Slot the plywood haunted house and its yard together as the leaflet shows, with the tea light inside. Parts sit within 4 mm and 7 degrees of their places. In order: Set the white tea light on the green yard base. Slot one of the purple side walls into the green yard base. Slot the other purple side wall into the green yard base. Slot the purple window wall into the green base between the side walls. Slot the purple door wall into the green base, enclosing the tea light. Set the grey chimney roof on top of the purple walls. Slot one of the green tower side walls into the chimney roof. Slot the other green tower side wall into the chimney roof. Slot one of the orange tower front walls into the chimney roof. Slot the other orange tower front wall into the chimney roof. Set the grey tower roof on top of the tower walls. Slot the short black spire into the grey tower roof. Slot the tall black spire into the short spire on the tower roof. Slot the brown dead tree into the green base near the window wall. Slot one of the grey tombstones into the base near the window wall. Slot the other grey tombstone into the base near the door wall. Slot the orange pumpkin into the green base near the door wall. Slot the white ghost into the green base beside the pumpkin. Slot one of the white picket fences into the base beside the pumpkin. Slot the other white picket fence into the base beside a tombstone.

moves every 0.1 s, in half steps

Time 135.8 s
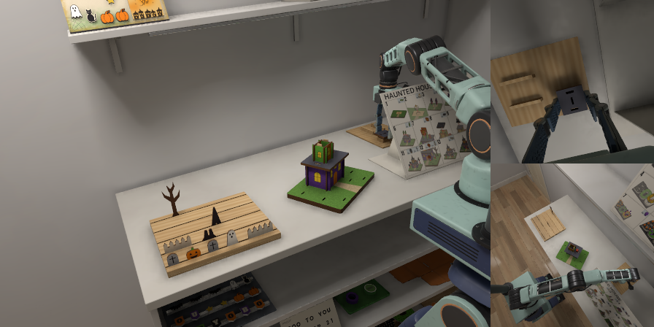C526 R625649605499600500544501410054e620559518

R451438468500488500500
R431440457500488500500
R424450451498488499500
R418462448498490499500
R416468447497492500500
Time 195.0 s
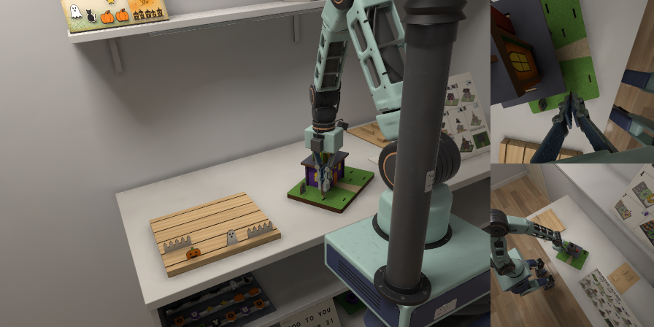C526 R544645499499600499578500438002e552505446

hold
R500502500
hold
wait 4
R498500499500498500500
R498502499
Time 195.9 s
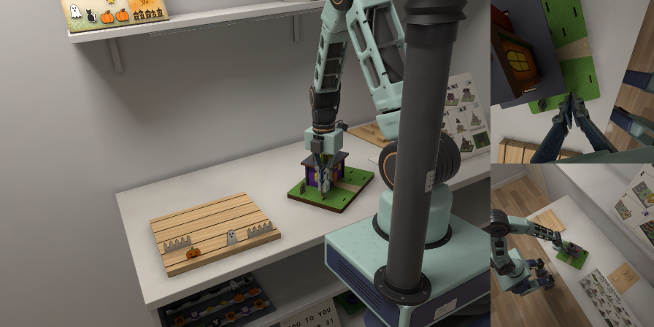C526 R544646499499600499579500438002e551506446

R498504499
R500508500
R500512500
R500512500
R500510500
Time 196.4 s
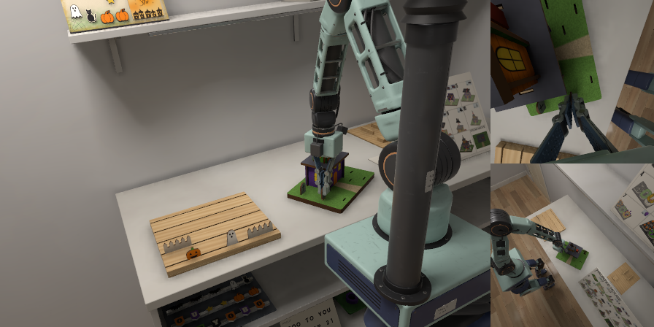C526 R544649499499600499579500438002e551507448

R500510500
R500512500
R500510500
hold
hold
R500500500
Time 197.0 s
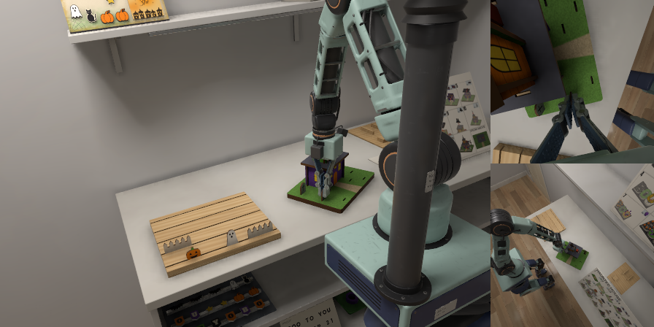C526 R544650499499600499579500438002e550508450

hold
hold
hold
R500500500500500500514
R500500500500500500506
hold
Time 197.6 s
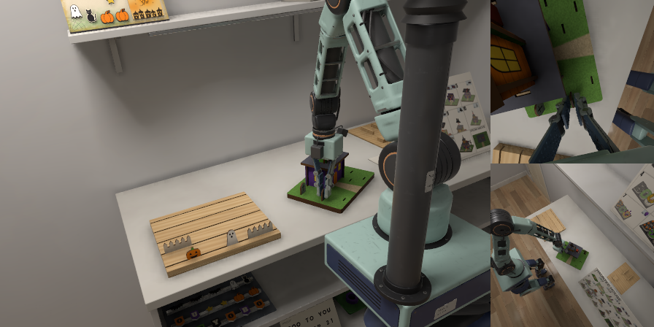C526 R544650499499600499579500438012e550508449

hold
R500498500
R500484500
R500468500499498502500
R498462499502494501500
R496466499502490501535
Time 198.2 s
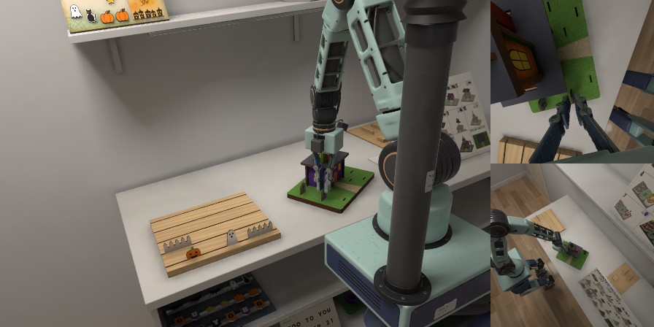C526 R544644499498600500580501440012e552505445

R478476486503478500500
R458484475504468501500
R436488458506466502500
R418488448506468502500
R410490442506472500500
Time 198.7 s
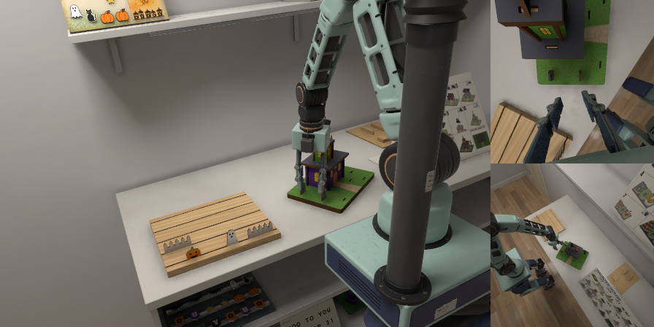C526 R530639490496600504593505464047e553501436

R409492441503476500500
R407492442503478500500
R408492445504482501500
R409494443503482503500
R410496442502484501500
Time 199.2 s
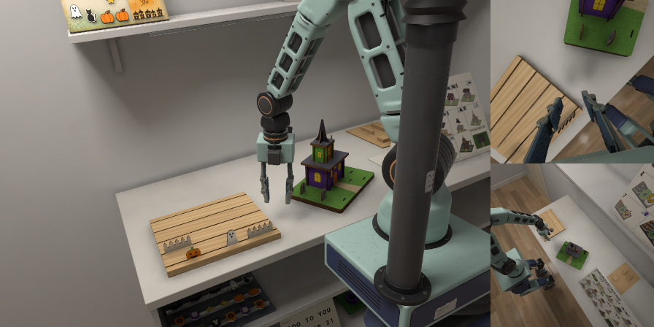C526 R505637474496600507598505484047e546500428

R410498442502484501500
R409498441502484501500
R409498441503484500500
R407498442503482500500
R409498441503480500500
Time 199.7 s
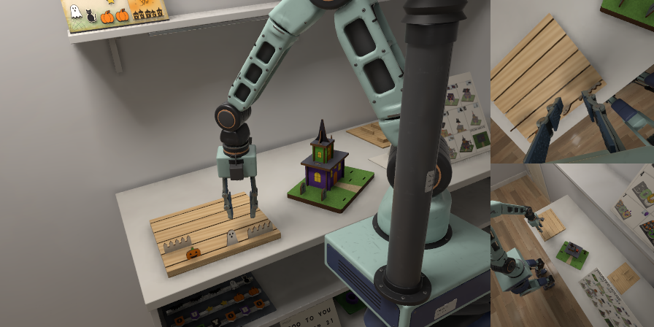C526 R480637458496599509600504499047e536503422

R410498442504480501500
R410500442504476501500
R410502442506472500500
R422504449506468500500
R436508458506466500500
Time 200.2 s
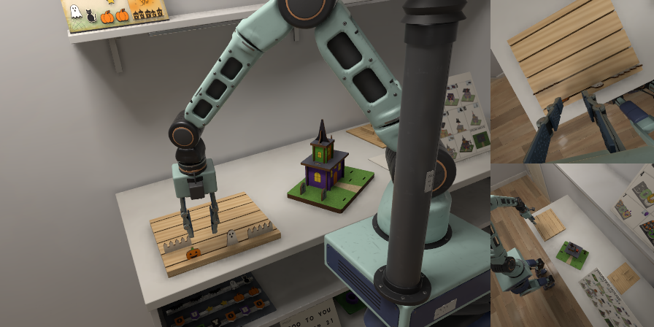C526 R455637443494599513597502524047e524509417

R458512475506470500500
R482514490506480500500
R495514496503488500500
R498514499
hold
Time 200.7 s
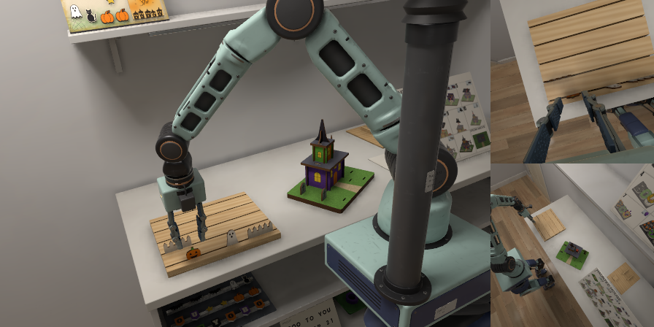C526 R449641439493599515591500540047e519512416

R502502501
hold
hold
hold
R500516500
